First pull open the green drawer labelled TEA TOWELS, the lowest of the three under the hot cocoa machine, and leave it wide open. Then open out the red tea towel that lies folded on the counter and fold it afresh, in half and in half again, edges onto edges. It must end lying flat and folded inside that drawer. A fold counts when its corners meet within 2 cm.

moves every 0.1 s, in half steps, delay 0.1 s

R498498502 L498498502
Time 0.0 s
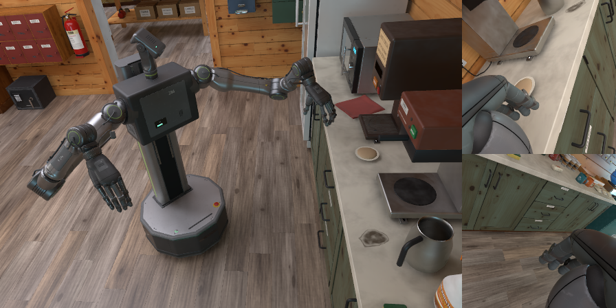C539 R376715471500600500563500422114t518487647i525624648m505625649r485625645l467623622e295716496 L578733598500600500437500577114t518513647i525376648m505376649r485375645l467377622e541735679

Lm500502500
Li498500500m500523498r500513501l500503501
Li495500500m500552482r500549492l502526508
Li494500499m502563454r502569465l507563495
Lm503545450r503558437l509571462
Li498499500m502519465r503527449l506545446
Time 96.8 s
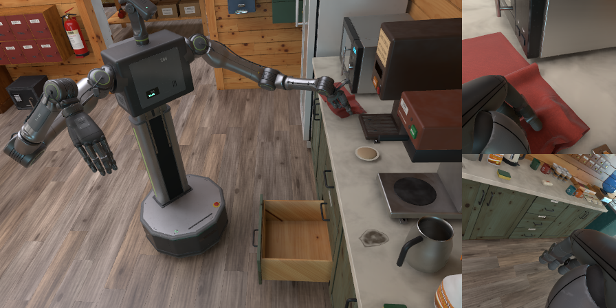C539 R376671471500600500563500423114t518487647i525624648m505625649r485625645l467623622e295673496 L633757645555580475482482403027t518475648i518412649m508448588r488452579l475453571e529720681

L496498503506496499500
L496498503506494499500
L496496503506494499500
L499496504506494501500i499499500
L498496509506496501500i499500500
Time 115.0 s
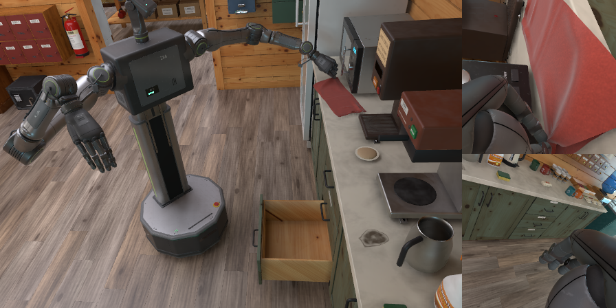C539 R376667472500600500563500423114t518487647i525624648m505625649r485625645l467623622e295668496 L631753736561574527460499592000t518452647i519435648m507447577r488449569l475452562e512682754

R496446501e506450499 Le502500477
R496446501e504450499 Le501498475
R496446501e504450499 Le503498475
R496452501e504456499 Le503496475
R496456501e506462499 L496496501e504496477
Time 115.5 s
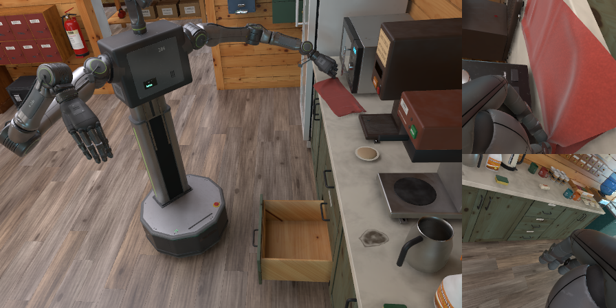C539 R376658472500600500563500423114t518487647i525624648m505625649r485625645l467623622e295660496 L631753735561574527460499592000t518452647i519435648m507447577r488449569l475452562e512682751

R496466501e506470499 Le504496481
R496474501e506480499
hold
hold
L498496500
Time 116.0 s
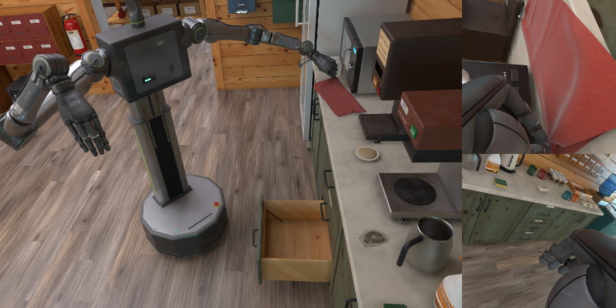C539 R376651472500600500563500423114t518487647i525624648m505625649r485625645l467623622e295654496 L631753735561574527460499592000t518452647i519435648m507447577r488449569l475452562e512681748

hold
hold
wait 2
L491488498504496501500
L485480497509492502500
L480472494511488504500
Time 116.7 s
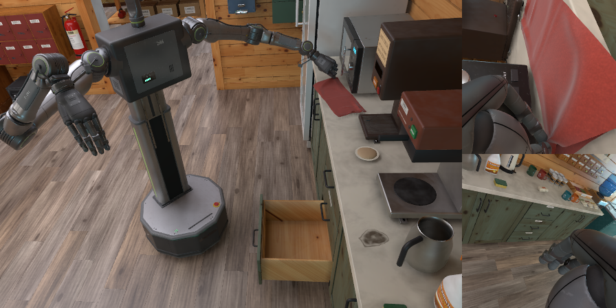C539 R376651472500600500563500423114t518487647i525624648m505625649r485625645l467623622e295653496 L630753735560574530459497591000t518452647i519435648m507447577r488449569l475452562e512680749

L478468492513488506500
L478466490513488506500t500496499
L478468490513486506500t500497500
L476466490513484506500t500496499i500503499
L474464491516482507500t500497499i500502499l500499500
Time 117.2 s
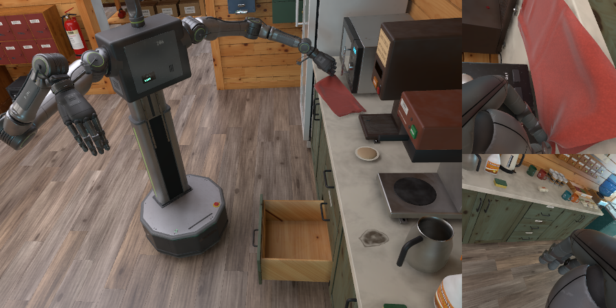C539 R376651472500600500563500423114t518487647i525624648m505625649r485625645l467623622e295653496 L626747734554574541451488586000t518452647i519435648m507447577r488449569l475452562e510672754

L469458490518480507500t500496499i500504499
L463454489520478508500t501495498i501506498m500500499r499500499l500499499
L457450488520476508500t500493498i501507498m500500498r499500498
L449448487520474508500t501492497i502508497
L443450489518472507500t501490497i502509497l500500499
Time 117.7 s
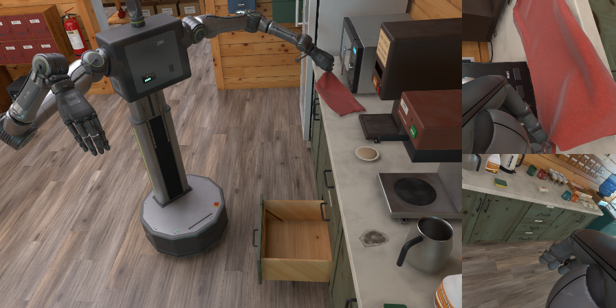C539 R376651472500600500563500423114t518487647i525624648m505625649r485625645l467623622e295653496 L619739732543570557441474577000t518452647i520435648m507447576r488449567l474450561e511662756

L437456488515472505500i502510496r500499499
L432462487511474504500m500500499
L428470487509476504500
L426476486507478505500
L422486486505478503500
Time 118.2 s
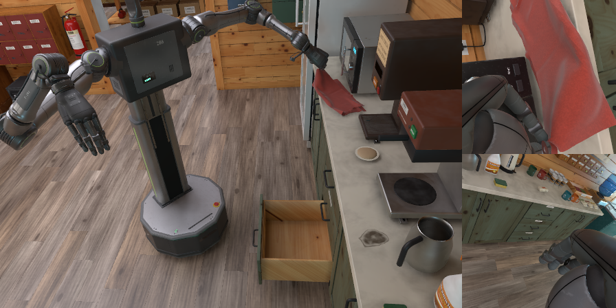C539 R376651472500600500563500423114t518487647i525624648m505625649r485625645l467623622e295653496 L606733730531566568430467564000t518451647i520435648m507447575r488449567l474450561e511651757

L422492486503480504500
L420502489502480502500
L422508488500482502500
L422518488500482500500
L429522489500484500500
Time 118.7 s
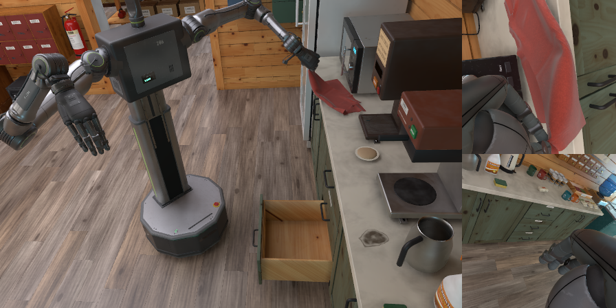C539 R376651472500600500563500423114t518487647i525624648m505625649r485625645l467623622e295653496 L591733728521566572423465554000t518451647i520435648m507447575r488449567l474450561e511645758

L435526490500486500500
L448524492500490502500
L464516495
hold
Lt500494498i500507498
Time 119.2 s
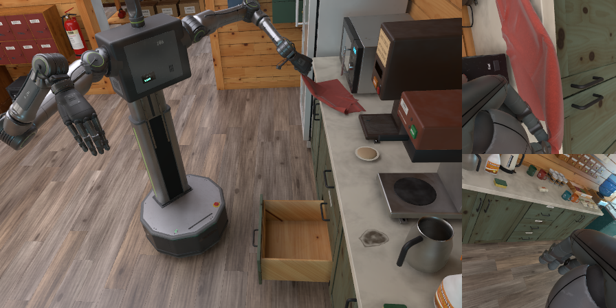C539 R376651472500600500563500423114t518487647i525624648m505625649r485625645l467623622e295653496 L582738726516566574420465549000t518451647i520435648m507447575r488449567l474450561e508651760

Lt500498499i500503499
Lm500500501r500501501l501500501
Lm500500502
Lr500501502
L505494503m500500502l501501501
L523488506500504498500
L547482509500508498500
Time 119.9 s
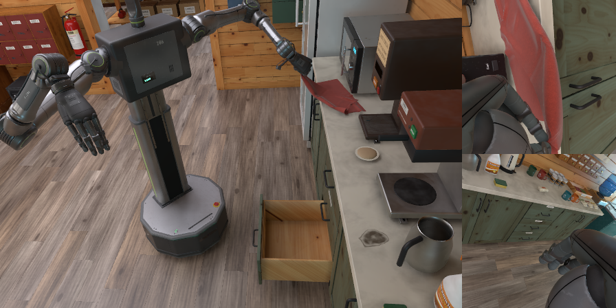C539 R376651472500600500563500423114t518487647i525624648m505625649r485625645l467623622e295653496 L583737726516566574420465549000t518452647i520435648m507447577r488450569l474451562e509651760

L565480512500512498500
L576482514500514500500t500496499i500504499
L581490517498516498500t501495499i501505499m500500499
L583500517498518498500t501493498i501507498r500499499l500499499
L581510517495522495500t501492497i501508497m500500498r500499498
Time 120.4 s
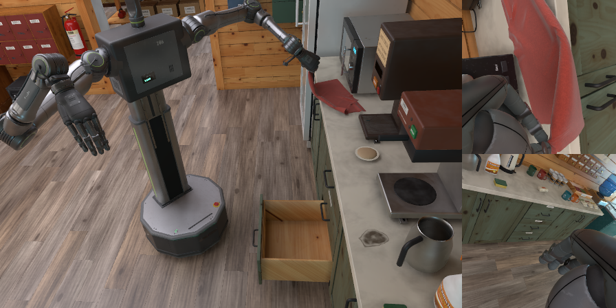C539 R376651472500600500563500423114t518487647i525624648m505625649r485625645l467623622e295653496 L597735729523566572425465556000t518452647i520436649m507447577r488450569l474451562e511652758

L578520516493526493500t501490497i501509497
L572532517488528492500t502489496i502511496
L568540515486530492500l500500499
L560546515484532491500
L551548513482534489500t501489496m500500499
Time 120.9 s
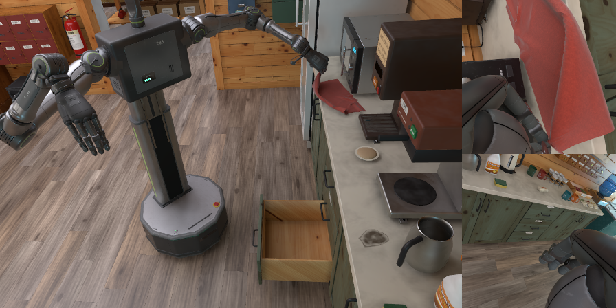C539 R376651472500600500563500423114t518487647i525624648m505625649r485625645l467623622e295653496 L613742731537570562435472570000t518452647i520436649m508447575r488449567l474451561e510663757

L541548512479534488500
L531546510479532488500
L524538510479526488500
L518532509482522489500
L514528508482518493500t501491497i501508497r500499499
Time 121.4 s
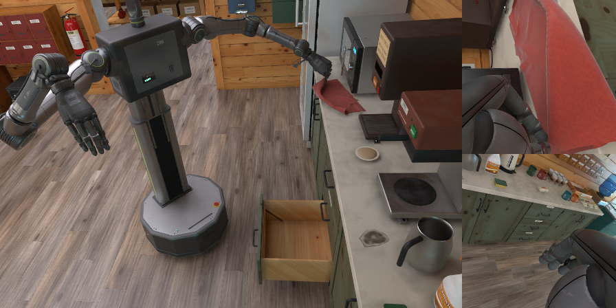C539 R376651472500600500563500423114t518487647i525624648m505625649r485625645l467623622e295653496 L620751732552574543449486585000t517451647i520436649m508447575r488449567l474451560e508672756

L511526506485516495500t501495499i500504499
L509524506485514497500t501497499i500503499m500500501r500500501l501500501
L507524507485512497500m500500502
L505518505487510498500t501497499i501504499r500501502l501500502
L502512502491508498500t501494499i501505498r500501500l501500501
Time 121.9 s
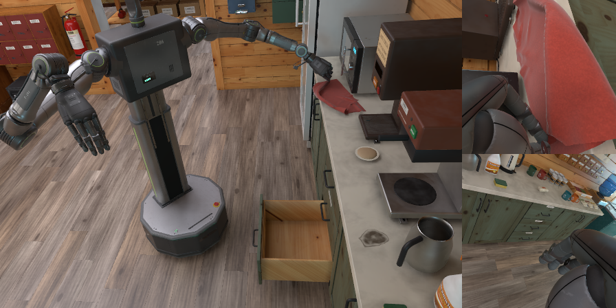C539 R376651472500600500563500423114t518487647i525624648m505625649r485625645l467623622e295653496 L623756733557576531457496590000t517451647i520437649m508447576r488449568l474451561e507679754

Lt501501501i500500501m500501512r500503511l501503509
Lt501499501i500502501
Lt500497501l500502507
Lt500496500i501506498
Lt500494499i501506498m500500501
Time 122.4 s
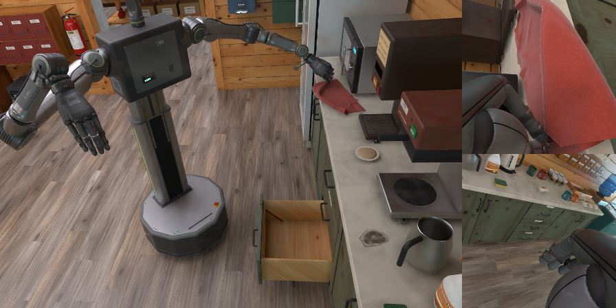C539 R376651472500600500563500423114t518487647i525624648m505625649r485625645l467623622e295653496 L623757733558577528459497591000t517451649i520437650m508448588r488452579l475454571e507680753

Lt501494498i501507498m500501500r500500499
Lt502489496i502512496m500500497r500500497l501499497
Lt502485494i503517494m500500496r500500496
Lm500500496r500500496l501499497
Lm500500496r500500497l501499497
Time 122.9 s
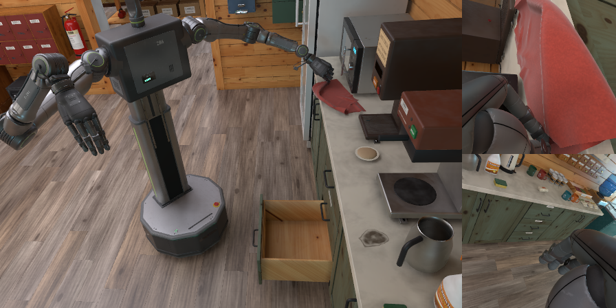C539 R376651472500600500563500423114t518487647i525624648m505625649r485625645l467623622e295653496 L623757733558577528459497591000t517450648i521438650m508448585r488452575l475453568e507680753

Lm500500496r500500497
Lm500500496r500500497l500500497
Lm500500496r500499497l500500497
Lm500500496r500499497
Lm500500497r500499497l500499497
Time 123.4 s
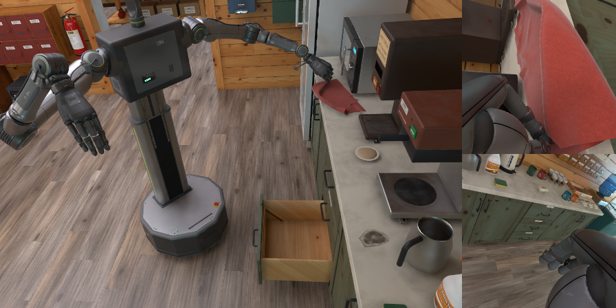C539 R376651472500600500563500423114t518487647i525624648m505625649r485625645l467623622e295653496 L623757733558577528459497591000t517450648i521439650m508448578r489451570l475452563e507680753

Lm500499497r499499497
hold
Lm500499498r499499498l500499499
Lr500498499
Lr500498499
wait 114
L500478500t502487495i501513495m500500501
L502464502498498500500t501497498i500503498m500501505r500502503l501502502
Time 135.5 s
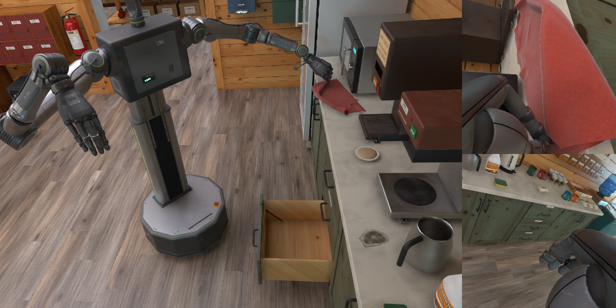C539 R376651472500600500563500423114t518487647i525624648m505625649r485625645l467623622e295653496 L623757733558577528459497591000t517450648i521439650m508447574r488449567l474450561e508680753

L502458500496490503500t501511499i498489500m500502509r500502508l501502507
L497468496493480507500t501514500i498483501m500501508r500502507
L493480493492472510500t500516501i497483501m500500508l500501504
L493488493490468510500i498491500m500500503r500500502l500500502
L493490493489468508500i499497499m500500503r500500502l500500502
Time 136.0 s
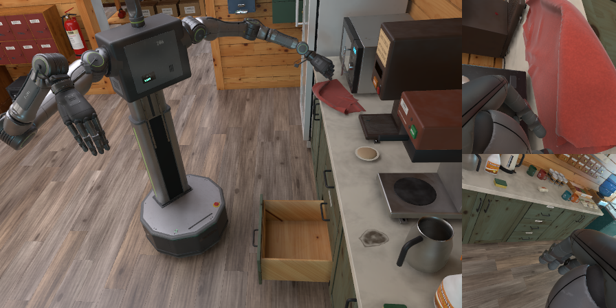C539 R376651472500600500563500423114t518487647i525624648m505625649r485625645l467623622e295653496 L623752732552580531450499587012t518466648i519422650m508448586r488451574l474453567e508674755

L490494492488466510500t500501500m500500502r500500502
L490494492486462511500r500500502l500500502
L488494492486458513500r500500502
L488494492484454513500
L488492492484454513500r500501501l501501501
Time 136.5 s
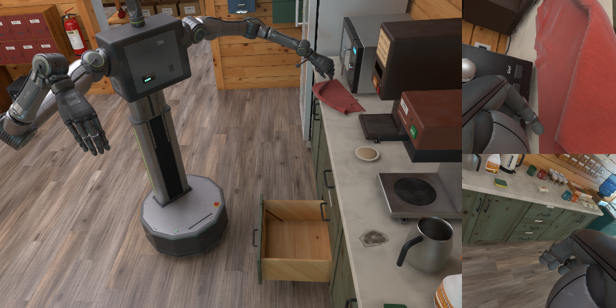C539 R376651472500600500563500423114t518487647i525624648m505625649r485625645l467623622e295653496 L621752731537586535431501572015t518468648i518421649m508448588r488451577l474453570e509673754

L491494494486460511500r500501501
L493494495489470508500
L493496497495482505500
hold
hold
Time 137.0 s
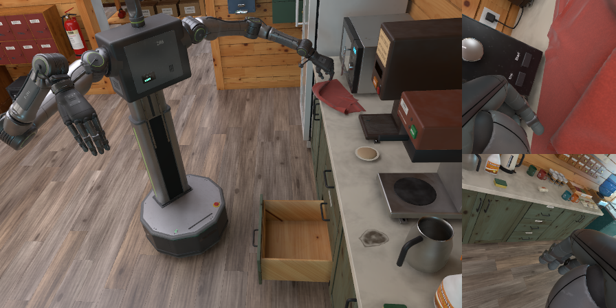C539 R376651472500600500563500423114t518487647i525624648m505625649r485625645l467623622e295653496 L619752730524590535417501555015t518468648i518421649m508448588r488452579l475454571e510673753

L498496500500498500500
hold
L498496500
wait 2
L507506507500500502500
L518514511503498504500
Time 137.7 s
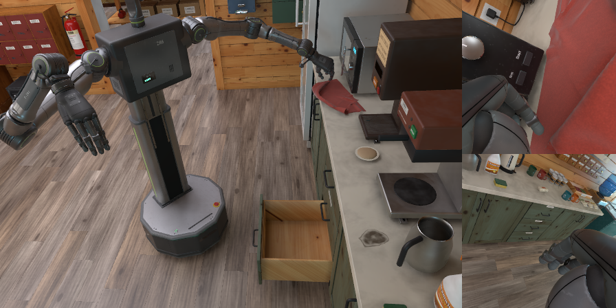C539 R376651472500600500563500423114t518487647i525624648m505625649r485625645l467623622e295653496 L619752730523590536416500554015t518468648i518421649m508448588r488452579l475454571e511673753

L523522514503496506500
L521526512
L514526510503498504500
L505524505
hold
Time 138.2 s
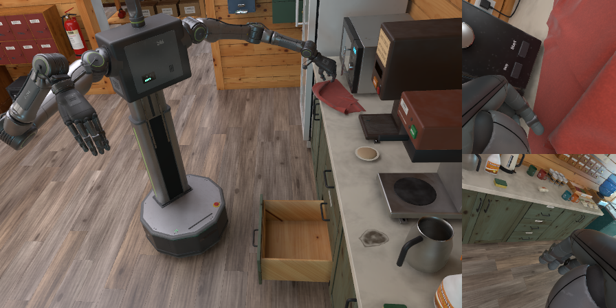C539 R376651472500600500563500423114t518487647i525624648m505625649r485625645l467623622e295653496 L623756732520591537415497553015t518468648i518421649m508448588r488452579l475454571e513679747

hold
hold
L498498498
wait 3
Lt500497500i500502500
Lt500494500i500505500
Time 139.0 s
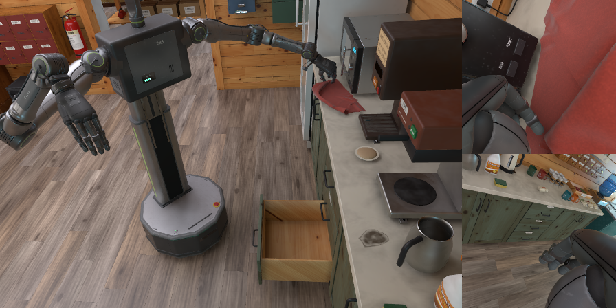C539 R376651472500600500563500423114t518487647i525624648m505625649r485625645l467623622e295653496 L623758732520591538415497553015t518468648i518421649m508448588r488452579l475454571e513681746

hold
Lt500495500i500505500
Lt500495500i500505500
Lt500495500i501505500
Lt500495500i501506500
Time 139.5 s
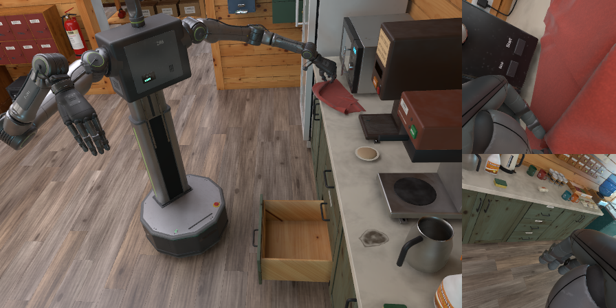C539 R376651472500600500563500423114t518487647i525624648m505625649r485625645l467623622e295653496 L623758732520591538415497553002t518459648i519429650m508448588r488452579l475454571e513681746

Lt500495500i501506500
Lt500495500i501506500
Lt500495500i501506500
Lt500495499i501506499
Lt500494499i501507498
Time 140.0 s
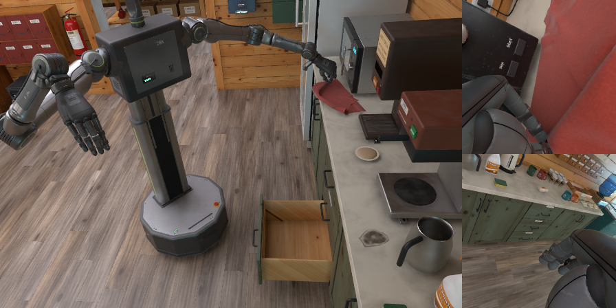C539 R376651472500600500563500423114t518487647i525624648m505625649r485625645l467623622e295653496 L623758732520591538415497553000t518453649i520435650m508448588r488452579l475454571e513681746

Li501507498
Lt500497499i500505499
Lt500492497i501509497m500500498r500500498l500499498
Li501509497m500500496r500500496l501500497
Ll501500497
Lm500500496r500500496l501499497
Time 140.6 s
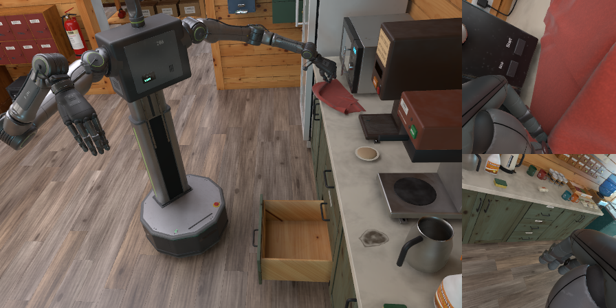C539 R376651472500600500563500423114t518487647i525624648m505625649r485625645l467623622e295653496 L623758732520591538415497553000t518453648i519436650m508448585r488452576l475454569e513681746

L498496500m500500496r500500497l500500497
Lm500500496r500500497l500500497
L498494500m500500496r500499497l500499497
Lm500499497
hold
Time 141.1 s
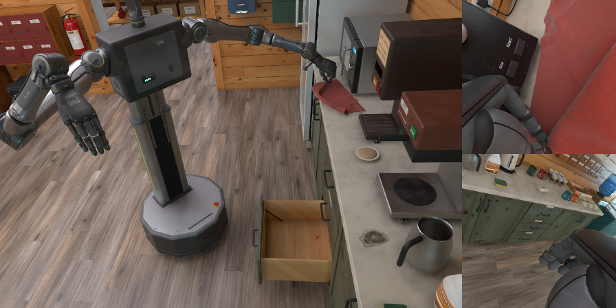C539 R376651472500600500563500423114t518487647i525624648m505625649r485625645l467623622e295653496 L623758732520591538415497553000t518453648i519436650m508448579r489452571l475452564e513681746

Lt501491497i502509497r499498499l500499499
L496496501i502510497m500500499r499499498
Lt501490497r500499498
L498494500m500500499r500499498l500500499
L500484502i501510497m500500499
L504474501i501511496m500499498
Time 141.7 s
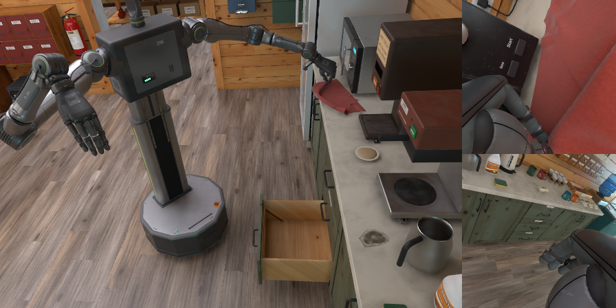C539 R376651472500600500563500423114t518487647i525624648m505625649r485625645l467623622e295653496 L623758732520591538415497553000t518453648i520437650m508447577r488450568l474451562e514681746

L509466502t501490497r500499499l500499499
L509464502t501489497
L507470503r500499499
Li502511496m500500499
Lt501489496i502512496
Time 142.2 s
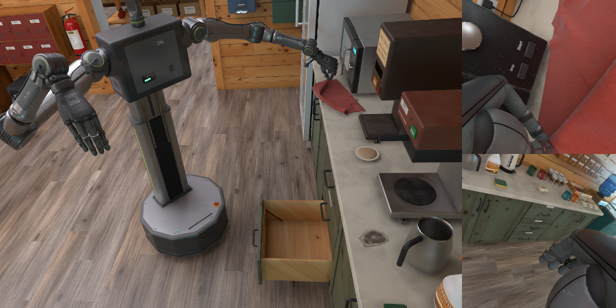C539 R376651472500600500563500423114t518487647i525624648m505625649r485625645l467623622e295653496 L625752732520591538415497553000t518452649i519437650m508446575r488449567l474450561e515677746

hold
Lt501488496
Li502513496
Ll501500499
hold
Lt502488496i502513496
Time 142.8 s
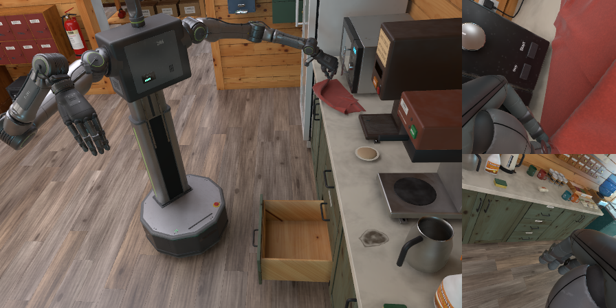C539 R376651472500600500563500423114t518487647i525624648m505625649r485625645l467623622e295653496 L625752732520591538415497553000t517452648i520438650m508446574r488449567l474450560e515677746

Lt502487496
Lt502486496i503514495
L498498500502502498500
L501498504503506493500t501484495i502514495
L501500506506510491500t502482494i501513495
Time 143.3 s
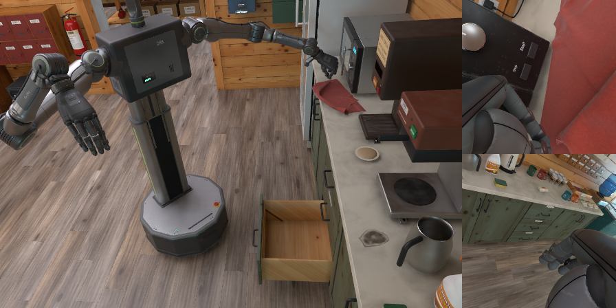C539 R376651472500600500563500423114t518487647i525624648m505625649r485625645l467623622e295653496 L626752733521590538415497553000t517453649i521442649m508446574r488449567l474450560e515677747

L502500510508512488500i501514495
L504500511508514486500t502496499i500498501m500500501l500500501
L504500511510514486500m500501506r500502504l501502504
L505500513510514486500t502494498i501503499m500502509r500503507l501503506
L504500511510514486500t502491497i501508497m500501505r500501504l501501504
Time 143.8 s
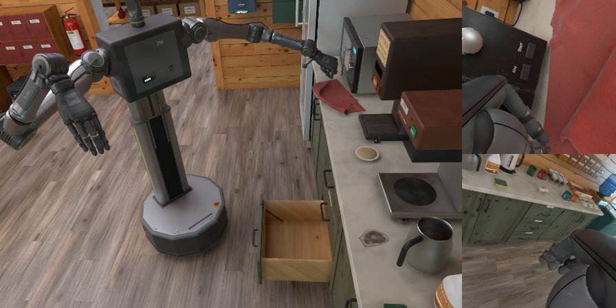C539 R376651472500600500563500423114t518487647i525624648m505625649r485625645l467623622e295653496 L627752734530586540420500560000t517452649i520437650m508447578r488450569l474452563e513678748

L504500511508514486500t501495499i500505499r500500501
L504500511508514486500t502494499i501505499r499500500
L505500513510514486500
L505500513509514484500t502496499i501504499m500500501r500500501l500501501
L506502511509514484500t501499499i499500500m500500503r500501503l500501502
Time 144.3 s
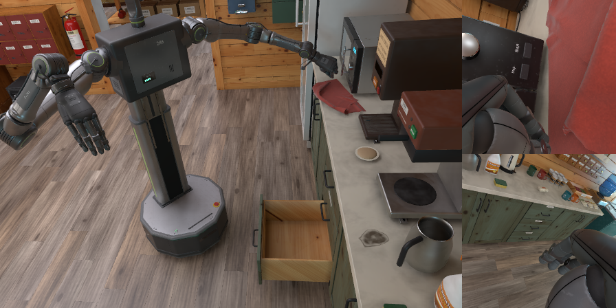C539 R376651472500600500563500423114t518487647i525624648m505625649r485625645l467623622e295653496 L629753737543580542427504568000t517452649i520439650m508448582r488451573l474452566e511680750

L506504511508514486500i500499500m500501504r500501504l501501503
L506506511508512488500t501497498i500502499m500500504l501501503
L506508511506510489500t501496498
L508508509506510489500t501496499i500499500l500500501
L508508509506510489500t501496499i500499500r500500501
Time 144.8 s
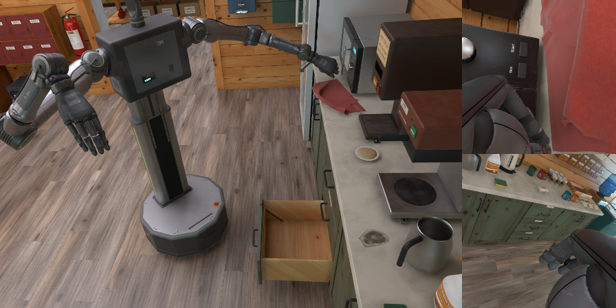C539 R376651472500600500563500423114t518487647i525624648m505625649r485625645l467623622e295653496 L631754739552575542432506573000t517454648i520440649m508448586r488452577l475454569e510682749

L510508508506510489500
L508510511506510491500t501496499i500498501m500500501
L508512511506510491500
L508510511506510491500l501500501
L508508511506508491500t501495498i500502499m500500499l501500500
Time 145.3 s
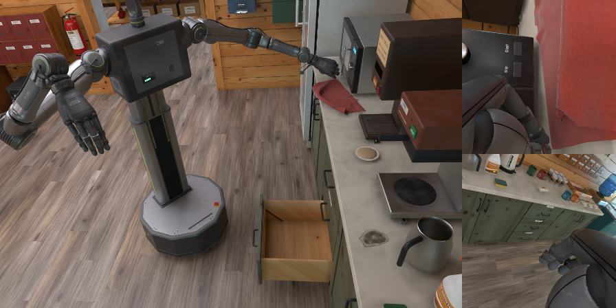C539 R376651472500600500563500423114t518487647i525624648m505625649r485625645l467623622e295653496 L634757741560569541438507578000t517453648i520438650m508448587r488452577l474454570e510686747

Lt501495498m500500498r500500498l501499498
Lm500500497
Lt501496499i500499500m500500499l500500499
hold
Lr500500501
